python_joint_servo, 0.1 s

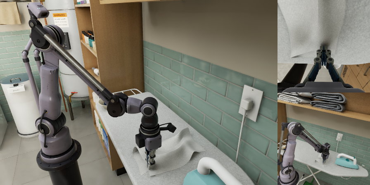R joints 36 13 136 0 90 -36, 300 -216 898, 0 1 -100, 1 -100 -1, 0. Camera 72 -685 1426, 35 84 -42, 92 -40 -4
arm.servo_j([0.628, 0.232, 2.380, 0.005, 1.574, -0.637])
arm.gripper.move(0.000)

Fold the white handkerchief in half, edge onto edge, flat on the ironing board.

arm.servo_j([0.628, 0.229, 2.384, 0.005, 1.574, -0.628])
